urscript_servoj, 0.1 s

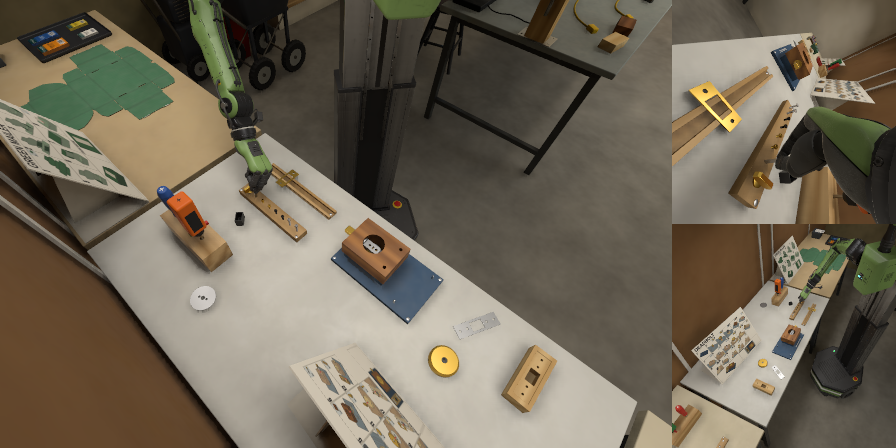R joints -50 59 105 -7 12, 276 -411 57, 28 -34 -90, 77 64 0, 0, tips 15 42 124, 17 52 125, 7 44 64, -10 41 57. Torso joints 885. Base. Camera 902 -268 806, -54 7 -84, 13 99 1
servoj([-0.8784, 1.0219, 1.8254, -0.1176, 0.2124])
rq_move(255)
set_thumb([0.015, 0.042, 0.124])
set_index([0.017, 0.052, 0.125])
set_middle([0.007, 0.044, 0.064])
set_ring([-0.010, 0.041, 0.057])
set_torso([0.885])
set_base([0.000, 0.000, 0.0000])

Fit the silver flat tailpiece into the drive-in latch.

servoj([-0.8791, 1.0229, 1.8261, -0.1193, 0.2126])
rq_move(254)
set_thumb([0.020, 0.075, 0.105])
set_index([0.024, 0.019, 0.105])
set_middle([0.007, 0.045, 0.063])
set_ring([-0.010, 0.043, 0.056])
